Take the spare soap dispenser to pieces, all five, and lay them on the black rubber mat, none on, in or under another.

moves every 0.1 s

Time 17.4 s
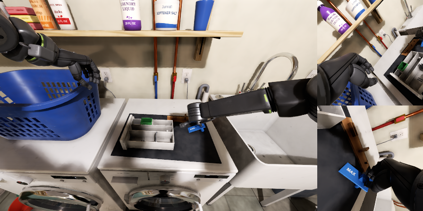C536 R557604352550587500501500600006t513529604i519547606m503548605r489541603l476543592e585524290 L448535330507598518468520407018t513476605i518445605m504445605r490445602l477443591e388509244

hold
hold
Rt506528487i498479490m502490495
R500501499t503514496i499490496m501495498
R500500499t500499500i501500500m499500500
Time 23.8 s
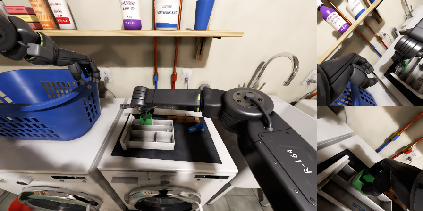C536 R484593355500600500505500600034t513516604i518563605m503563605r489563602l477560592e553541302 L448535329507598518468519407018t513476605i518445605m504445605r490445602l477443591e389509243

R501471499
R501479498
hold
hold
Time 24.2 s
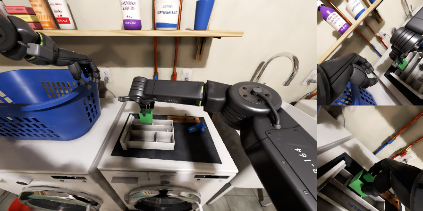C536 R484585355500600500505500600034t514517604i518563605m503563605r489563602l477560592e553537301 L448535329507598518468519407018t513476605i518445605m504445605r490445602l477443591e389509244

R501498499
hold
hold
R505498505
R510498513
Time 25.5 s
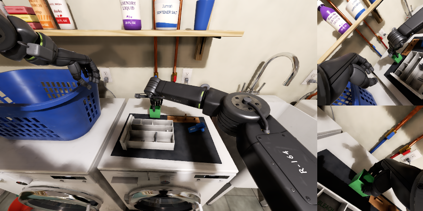C536 R495595373500600500507500600034t513517604i518563605m503563605r490563602l477560592e554547303 L448535329507598518468519407018t513476605i518445605m504445605r490445602l477443591e389509243

R501524499
R501517499
R501510499
hold
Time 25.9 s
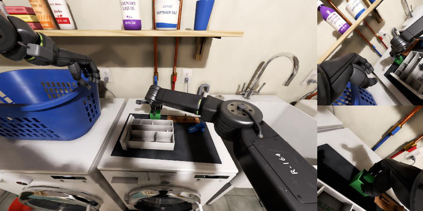C536 R495602373500600500507500600034t513517604i518563605m503563605r490563602l477560592e554552303 L448535329507598518468519407018t513476605i518445605m504445605r490445602l477443591e389509243

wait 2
R501499499t500513497i500494499m501496499
Rt500504500i500498500m500499500r500499500
R501498499t500499500i500501500m500501500r500501500l500501500
R501497499t500499500r500502500l500502500
Rt500499500i500502500m500502500r500502500l500503500
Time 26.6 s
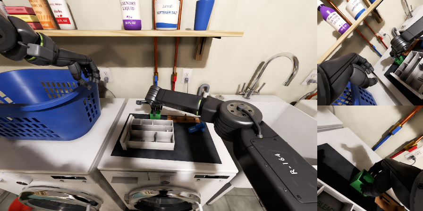C536 R495602373500600500507500600037t513515605i518564606m503564605r490564602l477561592e555552303 L448535329507598518468519407018t513476605i518445605m504445605r490445602l477443591e389509243

R501494498t500498500i500503500m500503500r500503500l500503500
R501488498t500494500i500506500m500506500r500506500l500507500
R501480498t500491500i500507500m500507500r500508500l500512500
R501470498t500493500
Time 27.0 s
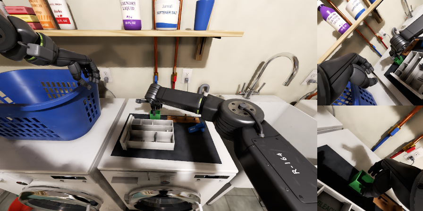C536 R495599373500600500507500600047t513510605i518570606m503570605r490570603l476569592e555550303 L448535329507598518468519407018t513476605i518445605m504445605r490445602l477443591e389509243

R501462495e499472497
R502459485e505461494
R504460475e512453490
R506468472e514458489
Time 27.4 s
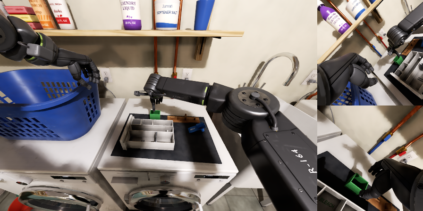C536 R495587370500600501507499600054t513506605i518572606m503572605r490573602l477575592e557539302 L448535329507598518468519407018t513476605i518445605m504445605r490445602l477443591e389509243

R505477475e511469491
R504487484
R502494491
hold
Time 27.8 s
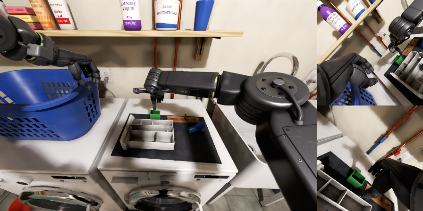C536 R496581364500600501507499600054t513506605i518572606m503572605r490573602l477575592e560531300 L448535329507598518468519407018t513476605i518445605m504445605r490445602l477443591e389509244

hold
hold
hold
R501499499500501501500
R500500498499503503500
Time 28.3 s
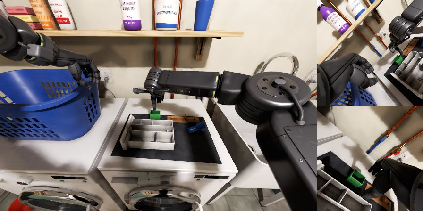C536 R496581363499600500507500600054t513506605i518572606m503572605r490573602l477575592e560531299 L448535329507598518468519407018t513476605i518445605m504445605r490445602l477443591e389509244

R499501497499507507500
R498501496498511511500e502500500
R497501495497516516500e503498499
R496501494495520520500e504498499
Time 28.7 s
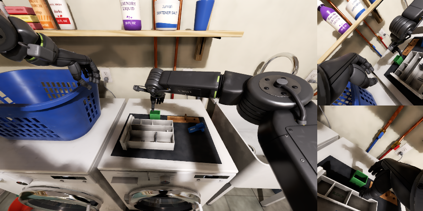C536 R495582362486599499520504598054t513506605i518572606m503572605r490573602l477575592e561531299 L448535329507598518468519407018t513476605i518445605m504445605r490445602l477443591e389509243

R495502493493525524500e505499499
R495502493492530527500e506499499
R496502493490536530500e507499499
R496501492488540532500e509499498
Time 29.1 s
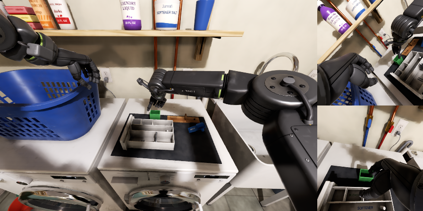C536 R492582361456590500548524584054t513506605i518572606m503572605r490573602l477575592e563530299 L448535329507598518468519407018t513476605i518445605m504445605r490445602l477443591e389509243

R497501492486545534500e510499498
R499501492484549536500e511499498
R502501492481553537500e513498497
R504502491478556537500e512498497
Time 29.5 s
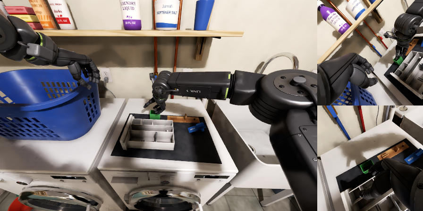C536 R490582359428567518567561543054t513506605i518572606m503572605r490573602l477575592e567530298 L448535329507598518468519407018t513476605i518445605m504445605r490445602l477443591e389509243

R506502490475560536500e512498497
R508504489472562535500e512499497
R510505487470564534500e513499497
R511506485467565532500e514499496
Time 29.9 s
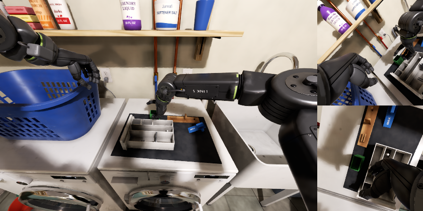C536 R493583357430548553543587477054t513506605i518572606m503572605r490573602l477575592e571529297 L448535329507598518468519407018t513476605i518445605m504445605r490445602l477443591e389509244

R512507482465566531500e513499496
R512507479463566529500
R511508477461565526500
R510507475460563524500
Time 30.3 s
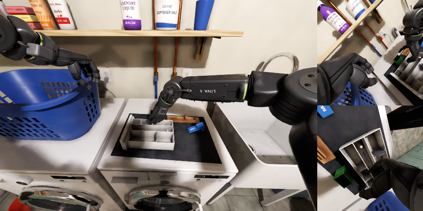C536 R497586351462558572479571433054t513506605i518572606m503572605r490573602l477575592e576528295 L448535329507598518468519407018t513476605i518445605m504445605r490445602l477443591e389509244

R508507473459560522500
R505504473459558520500
R503503473460554518500e511502497
R501500475461550516500e511503497
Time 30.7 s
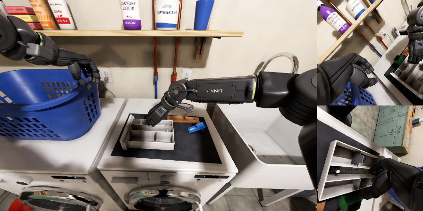C536 R500588342490583555424529442054t513506605i518572606m503572605r490573602l477575592e580527293 L448535329507598518468519407018t513476605i518445605m504445605r490445602l477443591e389509244

R500499476463546514500e511503497
R499497478466542512500e509502497
R498497481469537511500
R497496483472531509500
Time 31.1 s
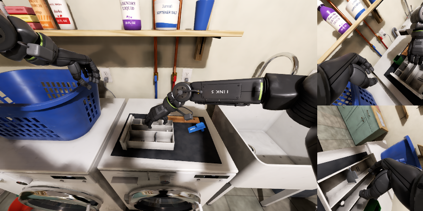C536 R499588334496597523402501479054t513506605i518572606m503572605r490573602l477575592e583527292 L448535329507598518468519407018t513476605i518445605m504445605r490445602l477443591e388509244

R498496486476526508500
R498496489480521506500
R499497492485516504500e504502499
R499497495491510503500
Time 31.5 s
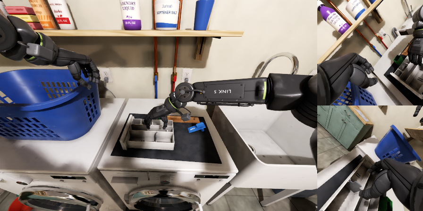C536 R498587331493600503400493503054t513506605i518572606m503572605r490573602l477575592e584526291 L448535329507598518468519407018t513476605i518445605m504445605r490445602l477443591e388509244

R500498497
hold
hold
hold
R501506498500500500500t500505500i500496500m500495500r500495500l500496500
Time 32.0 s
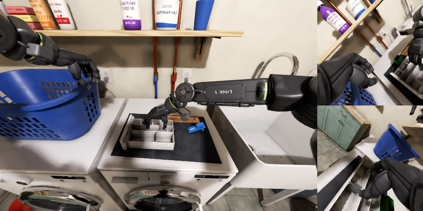C536 R498587330492600501400492506054t513506605i518572606m503572605r490573602l477575592e585527291 L448535329507598518468519407018t513476605i518445605m504445605r490445602l477443591e388509244

R501513498t500511500i500490500m500489500r500490500l500490500
R501521498t500512500i500489500m500488500r500488500l500490500
R500526498t499511500i500488500m500489500r500488500l500490499
R500526498t500503500i500494500m500495500r500494500l500496500
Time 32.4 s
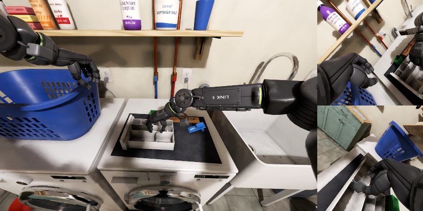C536 R498594330492600500400492506029t513518605i518560606m503559605r490560603l477562592e585529292 L448535329507598518468519407018t513476605i518445605m504445605r490445602l477443591e388509244

R500523498t500503500i500495500m500496500r500496500l500496500
R501518499t500499500m500499500l500497500
R501514499t500505499i500496499m500498499
R501509499t500502500i500499500m500499500l500499500
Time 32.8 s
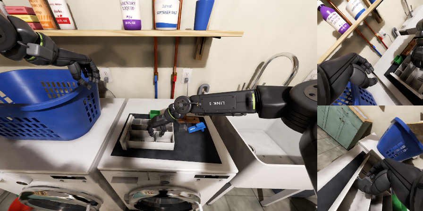C536 R498600330492600500400492506023t513520604i518555605m503557605r490557603l477559592e584533294 L448535329507598518468519407018t513476605i518445605m504445605r490445602l477443591e388509244

Rt500505499i500498499
Rt501509498i500496499m500497500
Rt500501500i500501500m501500500
Rm500501500
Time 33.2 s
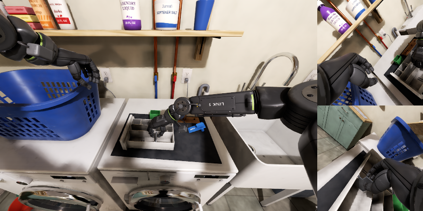C536 R498601330492600501400492506016t513526604i518554605m503555605r490557603l477559592e584533294 L448535329507598518468519407018t513476605i518445605m504445605r490445602l477443591e388509244

hold
Rt500503500i500496500m500495500r500494500l500495500
Rt500504500m500495500
Rm500495500r500494500l500494500
